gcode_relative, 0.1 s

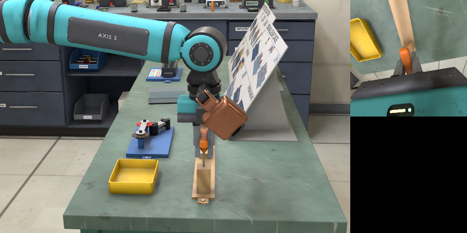R 775 -102 102, 0 0 -100, 100 -1 0, 16. Camera 786 -1182 556, -6 94 -33, 100 6 -1

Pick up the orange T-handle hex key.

G91 G1 X-0.8 Y0.4 Z16.5 A0.0 B0.0 C0.0 S0.0
